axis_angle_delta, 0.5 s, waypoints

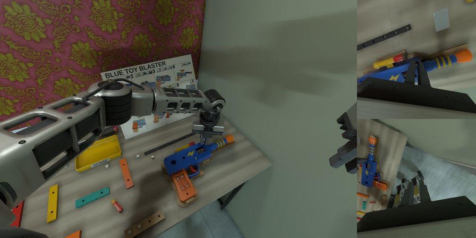R 322 -269 287, 0 0 -100, -26 -97 0, 15. L 495 -11 54, 0 1 -100, 13 -99 -1, 8. Base. Head 12 45. Camera 119 17 546, 69 15 -71, 21 -98 0

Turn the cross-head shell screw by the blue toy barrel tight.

right position: 0.0 0.0 0.0
left position: 0.0 0.0 0.1; rotation: -0.98 -0.20 0.00 0.5; gripper: 2.3
base: 0.0 0.0 0.0
